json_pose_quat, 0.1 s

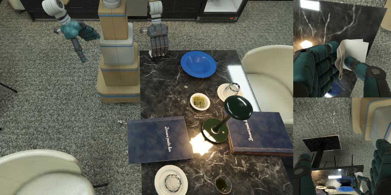R 348 -134 881, 5 37 -93, -99 15 0, 156, tips 0 -96 181, 43 93 184, 14 93 184, -14 93 184, -43 93 184. L 279 308 775, 47 10 -88, -86 -18 -48, 11, tips 0 19 180, 43 -18 184, 14 -18 184, -14 -18 184, -43 -18 184. Camera 1158 179 1630, -51 4 -86, 3 100 2
{"right": {"position": [0.348, -0.134, 0.881], "rotation": [0.144, -0.641, 0.744, 0.124], "gripper": 0.156, "thumb": [0.000, -0.096, 0.181], "index": [0.043, 0.093, 0.184], "middle": [0.014, 0.093, 0.184], "ring": [-0.014, 0.093, 0.184], "little": [-0.043, 0.093, 0.184]}, "left": {"position": [0.279, 0.308, 0.775], "rotation": [0.195, -0.753, 0.610, -0.155], "gripper": 0.011, "thumb": [0.000, 0.019, 0.180], "index": [0.043, -0.018, 0.184], "middle": [0.014, -0.018, 0.184], "ring": [-0.014, -0.018, 0.184], "little": [-0.043, -0.018, 0.184]}}

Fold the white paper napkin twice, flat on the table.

{"left": {"position": [0.281, 0.307, 0.775], "rotation": [0.171, -0.753, 0.620, -0.140], "gripper": 0.017, "thumb": [0.000, 0.024, 0.181]}}
